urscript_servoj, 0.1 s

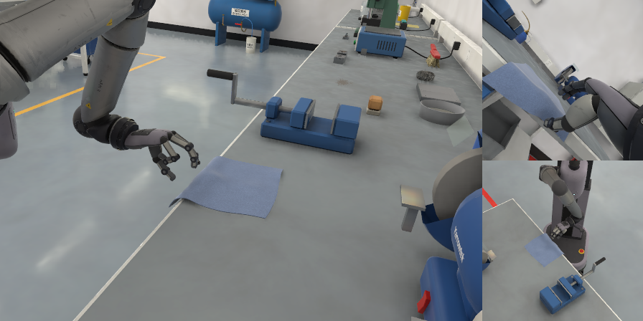R joints 122 -17 43 122 81 105 -6, 398 -50 822, 47 -46 -75, 54 -53 66, 50, tips 13 8 105, 20 70 106, 5 71 105, -8 33 56. Torso joints 657. Camera 161 -702 1197, 44 78 -45, 89 -45 8
servoj([2.1214, -0.3015, 0.7425, 2.1258, 1.4196, 1.8358, -0.1134])
rq_move(97)
set_thumb([0.013, 0.008, 0.105])
set_index([0.020, 0.070, 0.106])
set_middle([0.005, 0.071, 0.105])
set_ring([-0.008, 0.033, 0.056])
set_torso([0.657])

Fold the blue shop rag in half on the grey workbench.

servoj([2.1805, -0.2027, 0.7843, 2.1746, 1.4067, 1.7722, -0.1819])
set_thumb([0.013, 0.008, 0.104])
set_index([0.021, 0.070, 0.106])
set_ring([-0.008, 0.034, 0.055])
